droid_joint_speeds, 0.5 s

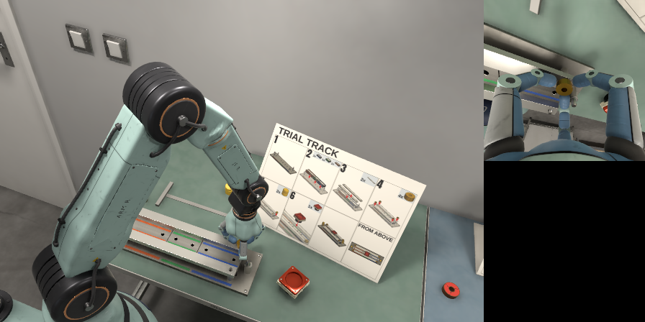R joints 33 26 125 6 25 59, 323 -219 58, 0 0 -100, -14 -99 0, 29, tips 0 -22 133, 19 12 132, -19 11 133. Torso joints 312. Base. Camera -270 -376 1011, 67 20 -71, 34 -94 6

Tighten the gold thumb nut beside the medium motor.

[-0.01, 0.00, 0.01, -0.05, -0.01, -1.11, 0.80, 0.000, 0.000, 0.000, 0.000, 0.000, 0.000, 0.000, 0.000, 0.000, 0.000, 0.000, 0.000, 0.000]
